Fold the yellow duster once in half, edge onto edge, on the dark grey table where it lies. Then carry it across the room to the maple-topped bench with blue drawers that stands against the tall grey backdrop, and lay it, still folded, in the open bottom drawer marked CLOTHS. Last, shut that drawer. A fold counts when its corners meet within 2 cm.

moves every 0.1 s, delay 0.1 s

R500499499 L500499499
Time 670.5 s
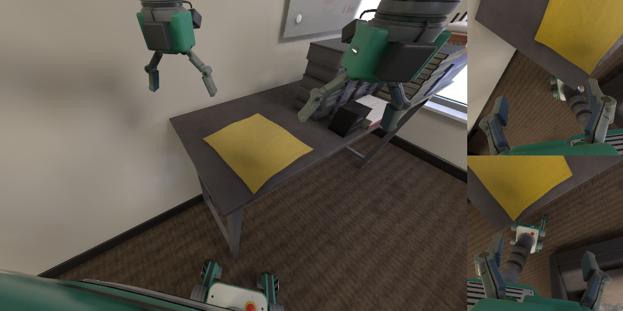C548 R549542306500600500598500482116e609464249 L474541334500600500598500482116e407465286

B500497503
B501491510
B502481520
B504472531
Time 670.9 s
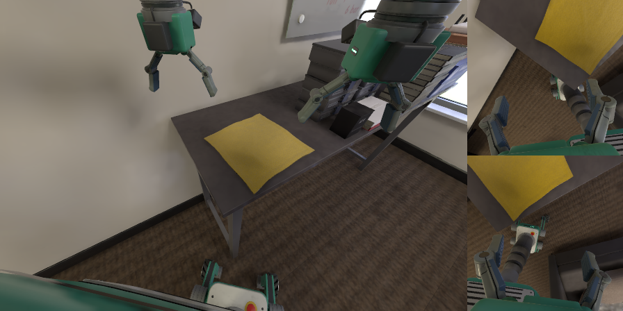C548 R550541306501600500598499482116e610464248 L474541334500600500598500482116e408465287

B505463541
B506455550
B508448557
B509443563
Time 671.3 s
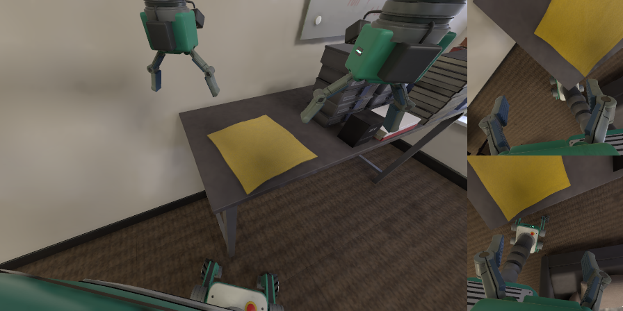C548 R551542305500600500598500482116e610465246 L475541334500600500598500482116e409465288

B510438570
B511434574
L500498499 B512432576
B512431577
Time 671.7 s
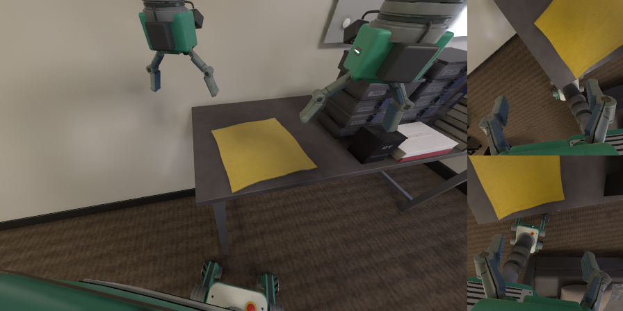C548 R550542306500600500598500482116e608465246 L475541334500600500598500482116e407465289

B512432577
B511433575
B510437571
B510441566
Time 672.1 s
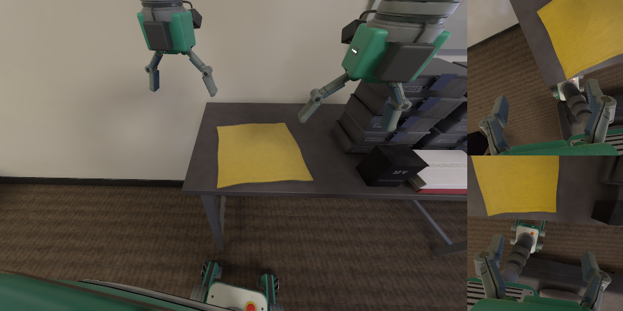C548 R549542306500600500598500482116e606464247 L474541334500600500598500482116e405465289

B509446561
B507452553
B506459545
B505468536
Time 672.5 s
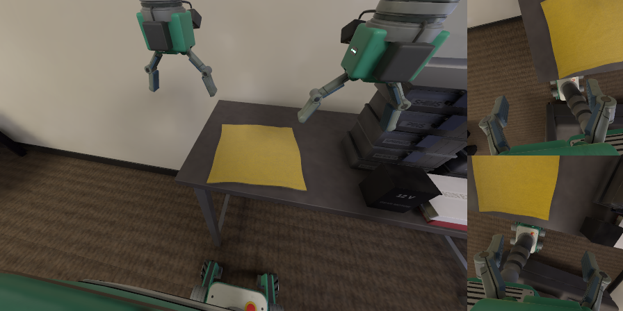C548 R549542306500600500598500482116e606464248 L474541334500600500598500482116e405465288

B503478526
B501487515
hold
hold
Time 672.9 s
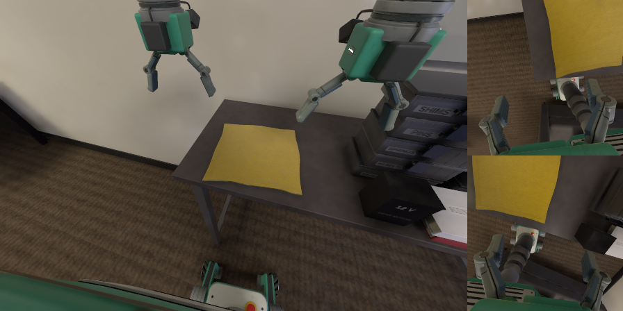C548 R548542306500600500598500482116e606464250 L473541334500600500598500482116e404465286

hold
hold
hold
R503499502500503500497 L503498501500497500497
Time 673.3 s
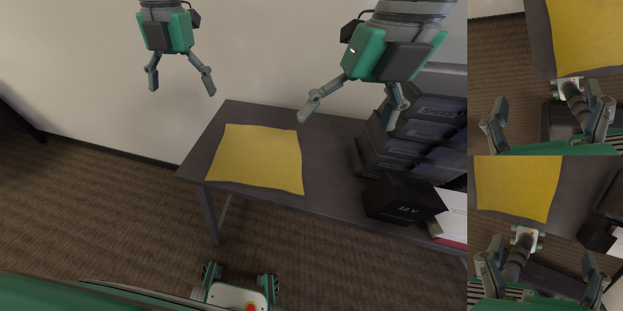C548 R549542306500600500598500482116e608464250 L474541334500600500598500482116e407465286

R503499507500507500489 L503499505500493501489
R503501515499514499500 L505501510500486501500
R505503522499520499481 L508503515499480501479
R506507527499524499500 L509507519499476501500
